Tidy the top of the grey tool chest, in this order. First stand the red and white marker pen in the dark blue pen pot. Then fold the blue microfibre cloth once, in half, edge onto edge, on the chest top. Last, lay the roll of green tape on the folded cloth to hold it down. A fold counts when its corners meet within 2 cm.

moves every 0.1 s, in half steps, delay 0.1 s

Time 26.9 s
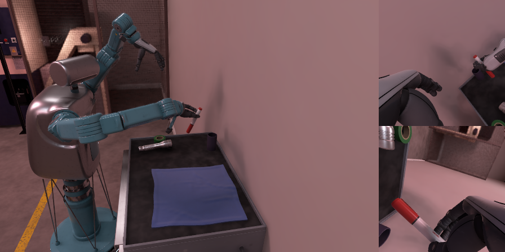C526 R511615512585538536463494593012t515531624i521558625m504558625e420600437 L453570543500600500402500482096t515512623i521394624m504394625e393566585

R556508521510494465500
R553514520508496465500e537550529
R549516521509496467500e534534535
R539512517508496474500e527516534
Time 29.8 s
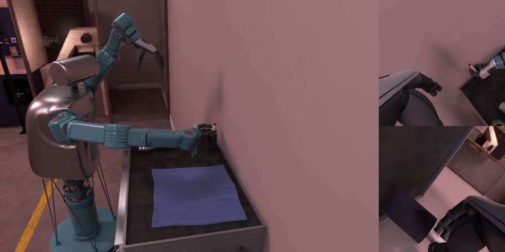C526 R529641521590512542457506590015t515529624i521560625m504559625e434612452 L453570543500600500402500482096t515512623i521394624m504394625e393566585

Rt500498500i500502500m500503500
Rt500495500i500507500m500507500
Rt500495500i500508500m500508500
Rt500497500i500507500
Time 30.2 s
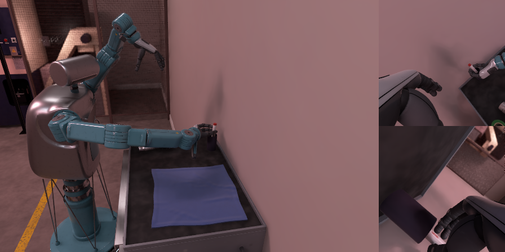C526 R529641521590513542457506590025t515525624i521566625m504566625e434612452 L453570543500600500402500482096t515512623i521394624m504394625e393566585

hold
Rt500501500i500501500
R492490497t500495500i500505500m500506500
R481470491i500505500
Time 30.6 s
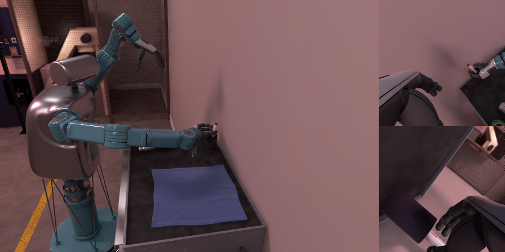C526 R529641521590513542457506590029t515524624i521569625m504569625e434612452 L453570543500600500402500482096t515512623i521394624m504394625e393566585

R471452485501502502500
R464444484
R461444483505508506500
R460448485511516515500
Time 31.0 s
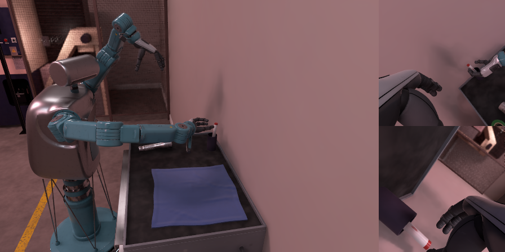C526 R521629517591514540459503591039t515520624i521574625m504574625e427604444 L453570543500600500402500482096t515512623i521394624m504394625e393566585

R461456487514522520500
R462464489516526521500
R468472488516528521500
R473478488516528521500
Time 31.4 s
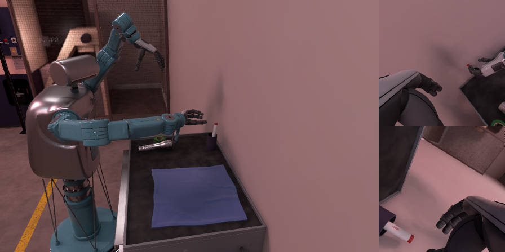C526 R514622514594524525478488597040t515519624i521574625m504574625e419600436 L453570543500600500402500482096t515512623i521394624m504394625e393566585

R477484488516526521500
R481490487518526520500
R483494486518526520500
R484496485516528521500
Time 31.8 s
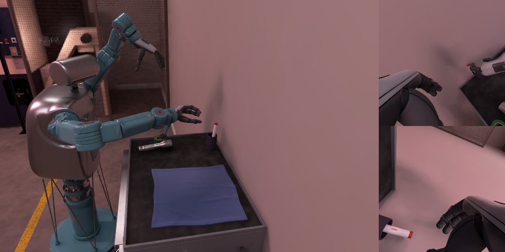C526 R509620511593536510500474596040t515519624i521574625m504574625e415603431 L453570543500600500402500482096t515512623i521394624m504394625e393566585

R487496486516528521500
R487496486516528521500
R489498485516526521500
R487496486516526521500
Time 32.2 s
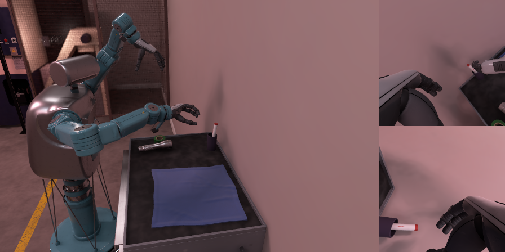C526 R506619507587549497524464590040t515519624i521574625m504574625e414604430 L453570543500600500402500482096t515512623i521394624m504394625e393566585

R489496485518528520500
R489496485519528522500
R493498484517528523500
R499496483516528521500
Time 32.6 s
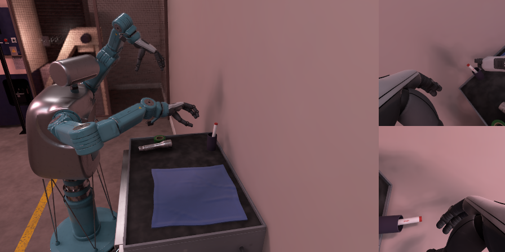C526 R504619503576564488547458578040t515519624i521574625m504574625e414602431 L453570543500600500402500482096t515512623i521394624m504394625e393566585

R508496479516528521500
R514498478516526521500
R520498477516526521500
R524498476516528521500
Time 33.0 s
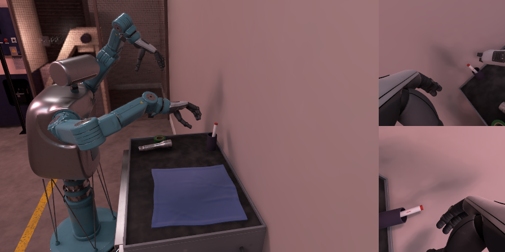C526 R506619499562576483567459561040t515519624i521574625m504574625e416599434 L453570543500600500402500482096t515512623i521394624m504394625e393566585

R524496476516528521500
R526496475516528521500
R526496475516528521500
R526498475516528521500
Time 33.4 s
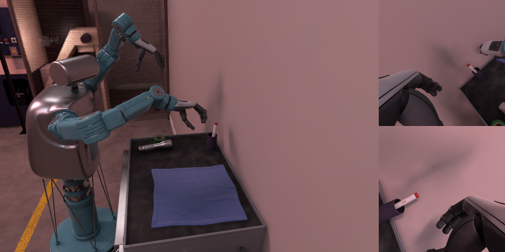C526 R510619493545587482584465541040t515519624i521574625m504574625e419595438 L453570543500600500402500482096t515512623i521394624m504394625e393566585

R526498475515528519500
R528500474516528521500
R529508471516526521500
R534520469518526520500
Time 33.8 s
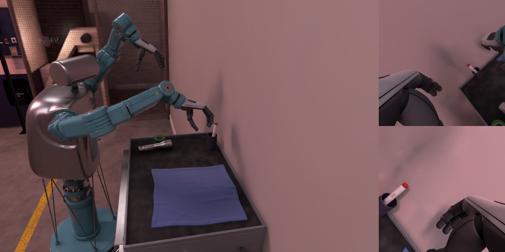C526 R515620488528595486595475519040t515519624i521574625m504574625e423593444 L453570543500600500402500482096t515512623i521394624m504394625e393566585

R542542467515528519500
R550564466515526519500
R553582467515524518500
R553588467513522514500
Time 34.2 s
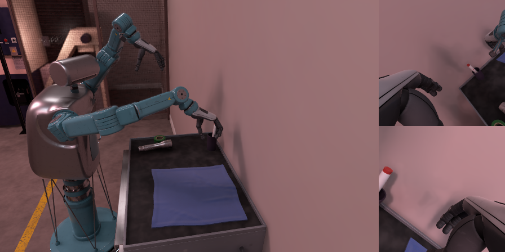C526 R525632481511599494599489498040t515519624i521574625m504574625e430597452 L453570543500600500402500482096t515512623i521394624m504394625e393566585

R546590470509518511500
R538590476507514510500
R525580487505510506500
R513562494
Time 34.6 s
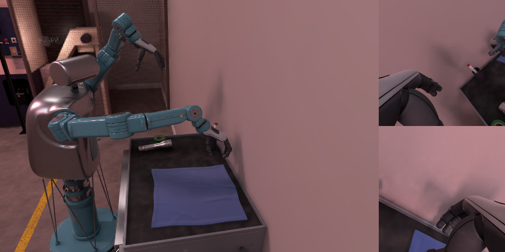C526 R532651476503600499599497487040t515519624i521574625m504574625e436607460 L453570543500600500402500482096t515512623i521394624m504394625e393566585

R504536498
R499514498
hold
hold
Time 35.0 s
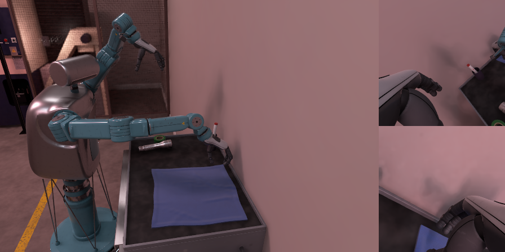C526 R532656476503600499599497486040t515519624i521574625m504574625e436609460 L453570543500600500402500482096t515512623i521394624m504394625e393566585

R502502499
R502514499
R501526502
R501532502e500506500
R501530502
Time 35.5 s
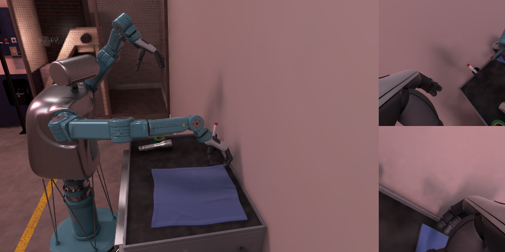C526 R533658476503600499599497486040t515519624i521574625m504574625e437610460 L453570543500600500402500482096t515512623i521394624m504394625e393566585

R499518503
hold
R500502500
Rt501499500
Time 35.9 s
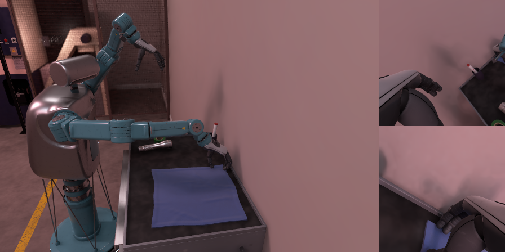C526 R533662476503600499599497486039t514520624i521574625m504574625e437611460 L453570543500600500402500482096t515512623i521394624m504394625e393566585

hold
Rt501505500i500495500m500496500
R496504502
R494506501i500495500m500496500
R494506501t500504500i500495500m500496500
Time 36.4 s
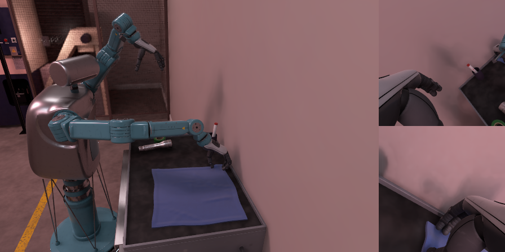C526 R532662476503600499599497486031t515524624i521569625m504571625e436610459 L453570543500600500402500482096t515512623i521394624m504394625e393566585

R496506500i500495500m500496500
R496506500t500503500i500495500m500496500
R496508500t501503500i500495500m500496500
R494506501t501503500i500495500m500496500
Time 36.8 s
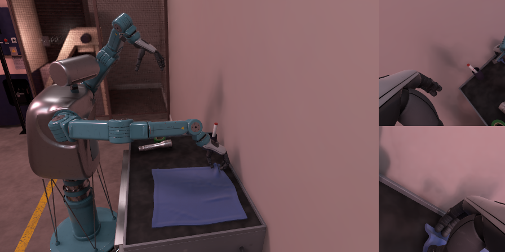C526 R531662477503600499599497486022t514528624i521564625m504566625e436610458 L453570543500600500402500482096t515512623i521394624m504394625e393566585

R494506501t501503501i500495500m500496501
R494506501i500494500m500496501
R494506501t500503501i500494500m500495500
R493508499t501504500i500494499m500494499
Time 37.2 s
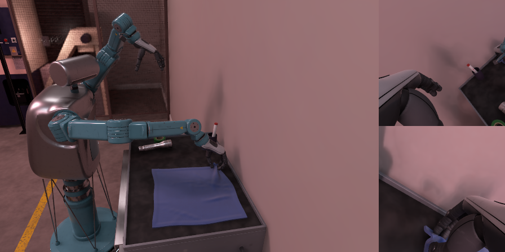C526 R530662477504600499599496486012t515532624i521557626m504561626e435609456 L453570543500600500402500482096t515512623i521394624m504394625e393566585

R493508499t501504500i500494500m500494500
Rt500504500i500494500m500495500
R496508500t500504500i500494499m500495500
Rt500505500i500493498m500494500
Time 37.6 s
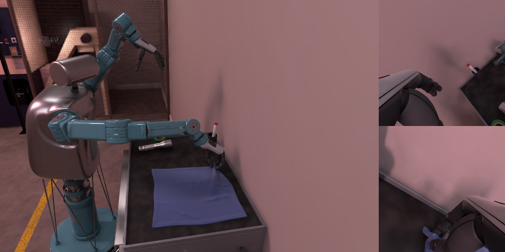C526 R529662477504600499599496486003t515536625i521553627m504555626e434609455 L453570544500600500402500482096t515512623i521394624m504394625e393566585

R497508499t500504500i500496499m500494500
Rt500501500m501493500
Rt501511497i499490497m501495498
R497506499t503528489i498479491m501490494
R488490497500498500500t506542478i496471485m501486491
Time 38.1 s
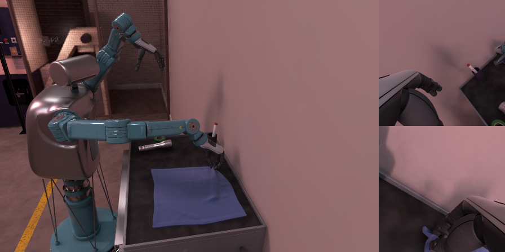C526 R529662477504600499599496486002t515535625i521552626m504551627e434608455 L453570543500600500402500482096t515512623i521394624m504394625e393566585

R478466495t507545474i496468482m501484490
R467442495501496497500
R456432496501494497500
R445436494501494497500
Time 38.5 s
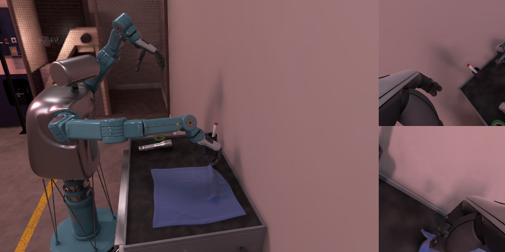C526 R523654476505600499599495489000t516537625i522551626m505550626e429603447 L453570543500600500402500482096t515512623i521394624m504394625e393566585

R438442493501494497500
R430452492501492497500
R426464492499490498500
R420480493499490498500
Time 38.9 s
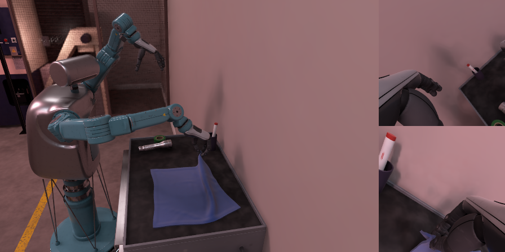C526 R510642475508600500599492494000t516537625i522552626m505550626e418599436 L453570543500600500402500482096t515512623i521394624m504394625e393566585

R417492492501490497500e444522440
R416508490501490497500
R419520491501490497500
R422530494501490497500
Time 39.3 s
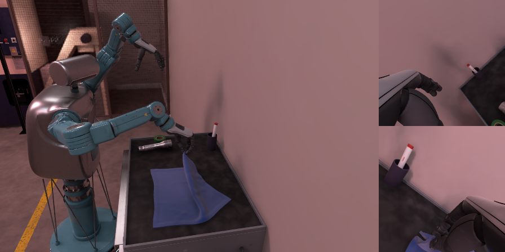C526 R495641474511599500599489500000t516537625i522552626m505550626e409602426 L453570543500600500402500482096t515512623i521394624m504394625e393566585

R429538493499492498500
R438544493499492498500
R445544494499492498500
R452546496500494500500
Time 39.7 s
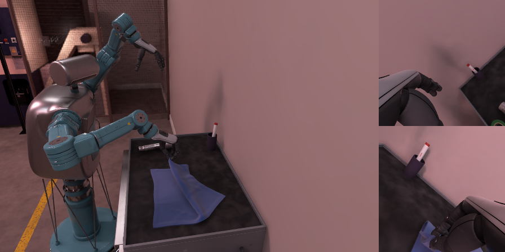C526 R478650472514599501599486507000t516537625i522552626m505550626e395613416 L453570543500600500402500482096t515512623i521394624m504394625e393566585

R456548496502494499500
R463544497
R472534497500496500500
R484520499
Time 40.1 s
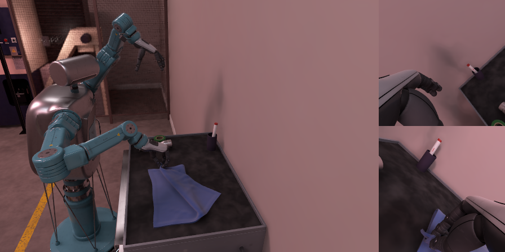C526 R470659471515599502598485510000t516537625i522552626m505550626e388619413 L453570543500600500402500482096t515512623i521394624m504394625e393566585

hold
hold
hold
R502498499t505543475
R502496499t503530485i497481490m500495495
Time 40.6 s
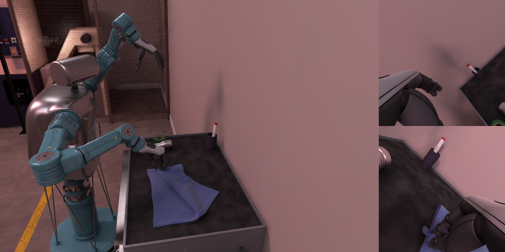C526 R468660471514599502598486511000t516537625i522552626m505550625e388620413 L453570543500600500402500482096t515512623i521394624m504394625e393566585

R500494500t500504496i499503498m499511499
R500494500t499483500i499519500m500522500
R500496500t499479500i499522499m500521500
Rt500478501i499521499m500516501
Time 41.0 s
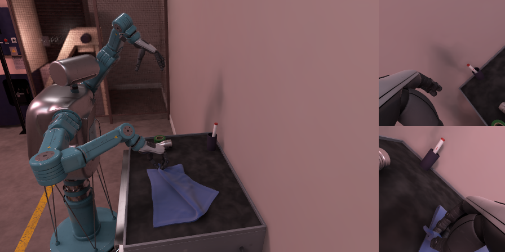C526 R468659471514599502598486511017t515532624i521563626m504565625e388620413 L453570543500600500402500482096t515512623i521394624m504394625e393566585

Rt500491500i500508499m500506500
Rt500499500i500501500
hold
Ri500498500
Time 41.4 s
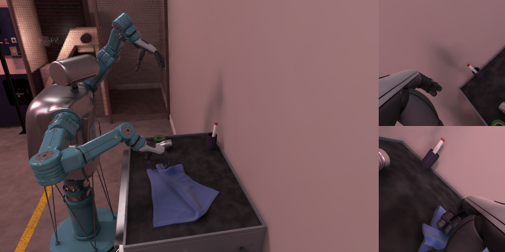C526 R468659471514599502598486511042t515518624i521576625m504575625e388620413 L453570543500600500402500482096t515512623i521394624m504394625e393566585

R500488500i500499500
R502466499
R516450491500502500500
R538446476
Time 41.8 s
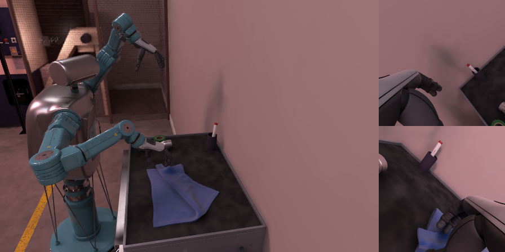C526 R470653470514599502598486511040t515519624i521574625m504575625e389618414 L453570543500600500402500482096t515512623i521394624m504394625e393566585

R562458458499504503500
R580478448500506504500
R591492443501508506500e541472518
R592498441498508505500e549472526
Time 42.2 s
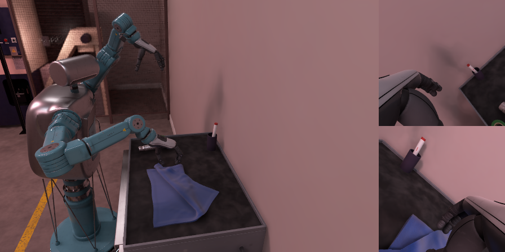C526 R485647460511599502599489507040t515519624i521574625m504575625e396612417 L453570543500600500402500482096t515512623i521394624m504394625e393566585

R592500441498506505500e551474530
R592500441500506504500e556472536
R593500440500508504500e564478543
R593498440497508503500
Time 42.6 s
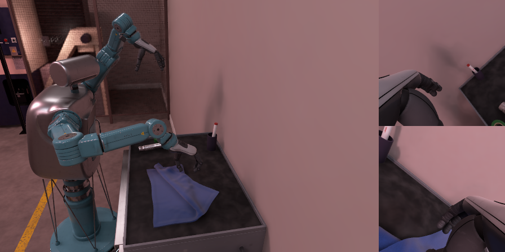C526 R504647448506600501600494502040t515519624i521574625m504575625e408606424 L453570543500600500402500482096t515512623i521394624m504394625e393566585

R586508443497506503500
R578522449499506503500
R556536463e554506550
R528542480e526504528 Le499502498
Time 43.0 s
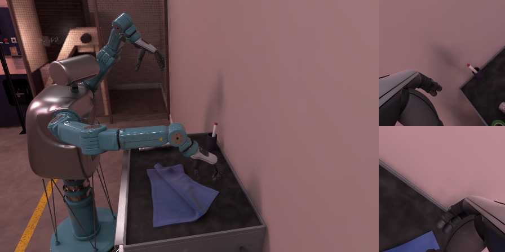C526 R519651438503600501600497499040t515519624i521574625m504575625e422606437 L453570543500600500402500482096t515512623i521394624m504394625e393566585

R507534492
R501518497
hold
hold
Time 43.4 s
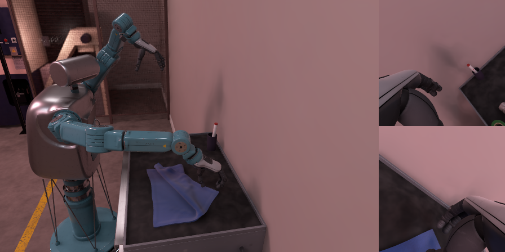C526 R521655437504600500600496498040t515519624i521574625m504575625e423607437 L453570543500600500402500482096t515512623i521394624m504394625e393566585

R500512500
R501522502
R499526503
R499524503
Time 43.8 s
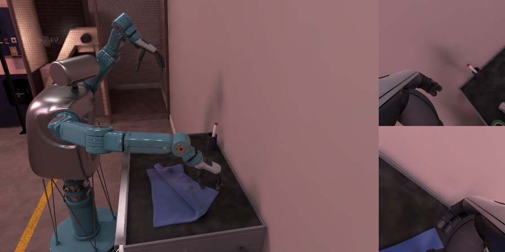C526 R520659437504600500600496498040t515519624i521574625m504575625e423608437 L453570543500600500402500482096t515512623i521394624m504394625e393566585

R498524501e500498500
R500522500
hold
hold
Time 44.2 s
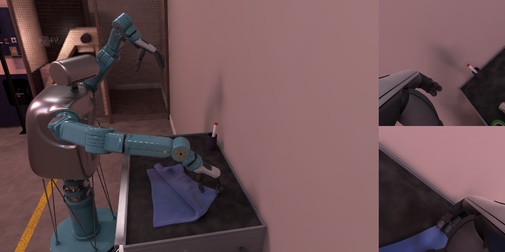C526 R520662437504600500600496498040t515519624i521574625m504575625e423608437 L453570544500600500402500482096t515512623i521394624m504394625e393566585

R500504500
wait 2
R498504501t500504500i500495500m500496500
R496506500
R495506498t501504500i500495500m500496500
R495506498t501504500i500495500m500496500
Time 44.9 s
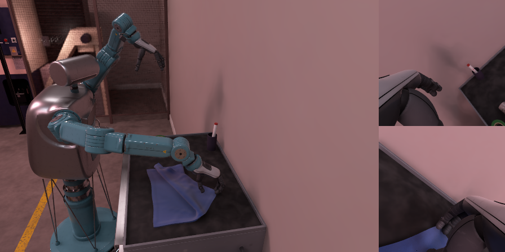C526 R520662437504600500600496498035t514521624i521571625m504572625e422608437 L453570544500600500402500482096t515512623i521394624m504394625e393566585

R495506498t501504500i500495500m500496500
R493506499i500495500m500496500
R493508499t500504500i500495500m500496500
R496508500i500495500m500496500
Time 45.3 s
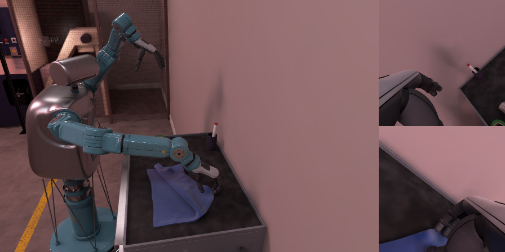C526 R519662437504600500600496498025t515526624i521565625m504567625e421607435 L453570544500600500402500482096t515512623i521394624m504394625e393566585

R496508500t500503500i500495500m500496500
R493508499t501503500i500495500m500496500
R493508499t501503501i500495500m500496501
R493508499t501503501i500494500m500496501
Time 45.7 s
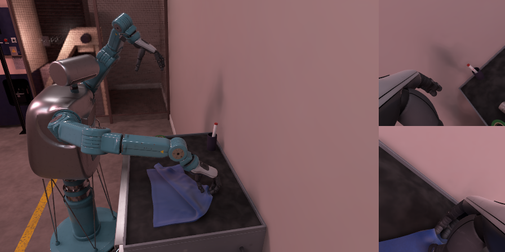C526 R517662437504600500600496498015t515530624i521559626m504562625e420607434 L453570544500600500402500482096t515512623i521394624m504394625e393566585

R493508499t501503501i500494500m500495500
R493510499t501504500i500494500m500494500
R495510498t501505500i500493499m500494500
Rt501505500i500492498m500495500
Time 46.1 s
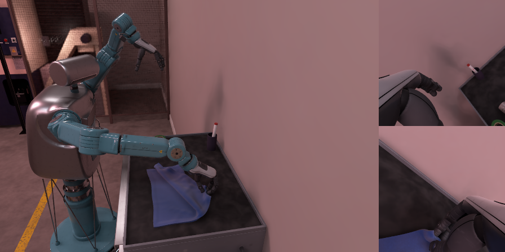C526 R516662437504600500600496499005t515534624i521554626m504556626e419607433 L453570544500600500402500482096t515512623i521394624m504394625e393566585

Rt500505500m500494499
R497510499t500501500i500497499m500493499
hold
Rt501513496i498490496m500496498
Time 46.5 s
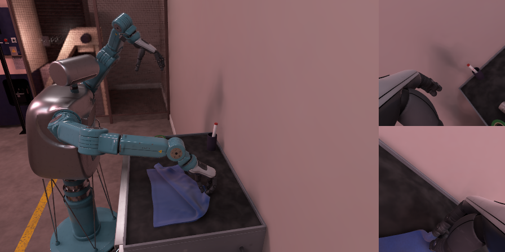C526 R516662437504600500600496499001t515535625i522552626m504551626e419606433 L453570544500600500402500482096t515512623i521394624m504394625e393566585

Rt503529488i497480491m501492495
R492496493500498500500t506542477i496471484m501487491
R485478487499496498500t507545474i496470482m501487491
R476454482502492495500t506544475
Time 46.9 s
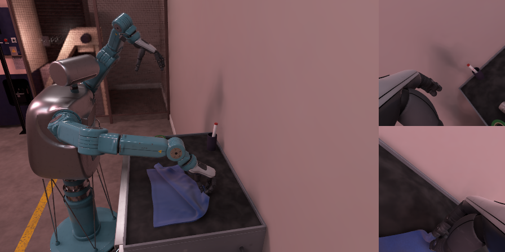C526 R515661436504600500600496499000t515536625i522550626m505550625e417606431 L453570544500600500402500482096t515512623i521394624m504394625e393566585

R468438477503488492500
R460436470502486490500i495469482
R453444464502482490500
R447456461504480489500
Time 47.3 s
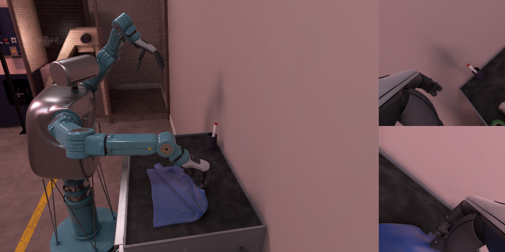C526 R508649431511599502599489508000t515538624i522551626m504550625e406606423 L453570543500600500402500482096t515512623i521394624m504394625e393566585

R442468456505478487500
R439484453504478485500
R439498453504476485500
R439514453505476487500
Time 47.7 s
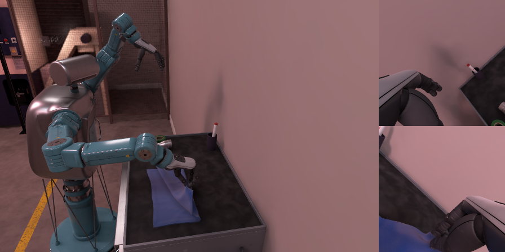C526 R496643422520598507595479523000t516538624i522552626m504550625e392615415 L453570543500600500402500482096t515512623i521394624m504394625e393566585

R440524455505478487500
R444534460503480488500
R452540463504482489500
R457544464503482492500i495468482
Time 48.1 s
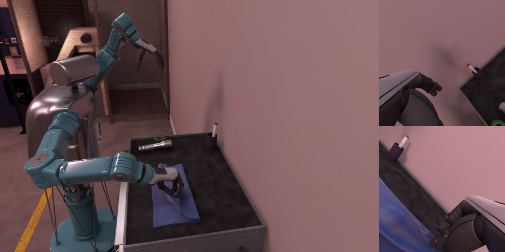C526 R485648414528595513589470535000t516538624i522552626m504550625e384623412 L453570543500600500402500482096t515512623i521394624m504394625e393566585

R462544469503484492500
R467540476503488492500
R474534481501490493500
R483524488
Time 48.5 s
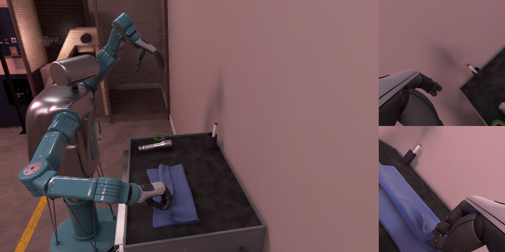C526 R477657408533593519581463545000t516538624i522552626m504549625e377631412 L453570543500600500402500482096t515512623i521394624m504394625e393566585

R495510494500498500500
hold
hold
hold
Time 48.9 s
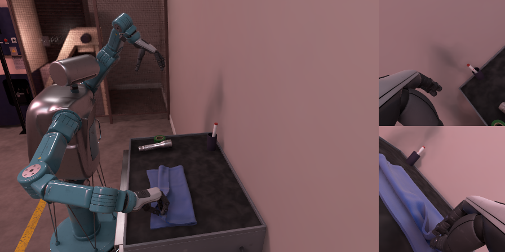C526 R475659406533593519580462546000t516538624i522552626m504549625e377631412 L453570543500600500402500482096t515512623i521394624m504394625e393566585

hold
R500498500t505540477i496469483m501488493
R500496500t502524488i498485492m500499497
R500494500t500497498i499507499m500515500
R500494500t499481500i499520499m500524501
R500490500t498478501i499521499m501522501
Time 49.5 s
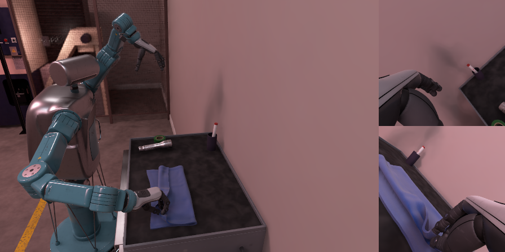C526 R475659406533593519580462546003t516538623i523556626m504557624e377631412 L453570543500600500402500482096t515512623i521394624m504394625e393566585

R500482500t499481501i498518499m501514501
R500470500t500493500i499507499m500505500
R500460500t500499500i499501500
R500456500
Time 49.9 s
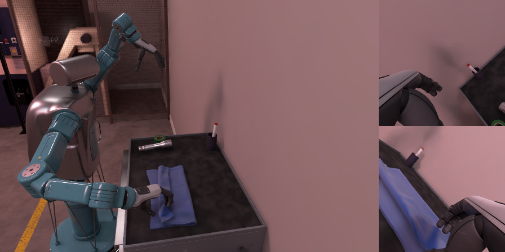C526 R475654406533593519580462546042t515518624i521576625m504575625e378630412 L453570543500600500402500482096t515512623i521394624m504394625e393566585

R500458500m500499500
R501474502
hold
R500500500
